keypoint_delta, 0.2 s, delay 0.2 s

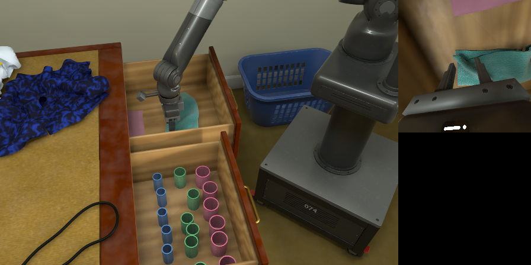R -98 930 908, -2 100 0, -24 0 97, 46. Camera 977, 0 73 69, 100 0 0

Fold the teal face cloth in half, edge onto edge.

R508500514491499501516499504
